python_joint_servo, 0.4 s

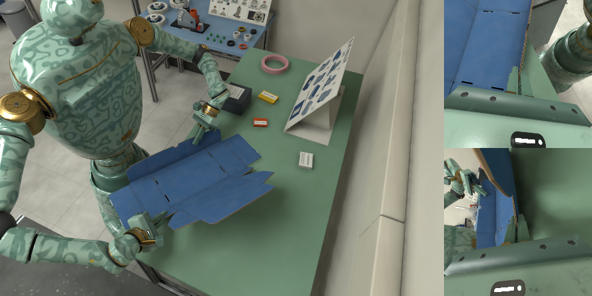R joints 78 59 -97 88 -46 60 -67, 480 -195 849, -3 88 -48, 64 -36 -68, 2. L joints 39 50 -45 115 116 -81 -55, 392 121 847, -12 -72 -68, -88 39 -25, 3. Torso joints 275. Base. Camera 859 -461 1726, -32 54 -78, 87 50 -1
right.servo_j([1.357, 1.024, -1.686, 1.542, -0.796, 1.054, -1.161])
right.gripper.move(0.002)
left.servo_j([0.676, 0.872, -0.785, 2.000, 2.033, -1.412, -0.960])
left.gripper.move(0.003)
torso.move(0.275)
base.move(0.000, 0.000, 0.000)

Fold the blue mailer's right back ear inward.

right.servo_j([1.296, 1.085, -1.655, 1.662, -0.829, 0.853, -1.251])
right.gripper.move(0.000)
left.servo_j([0.681, 0.865, -0.804, 2.020, 1.969, -1.412, -0.925])
left.gripper.move(0.000)
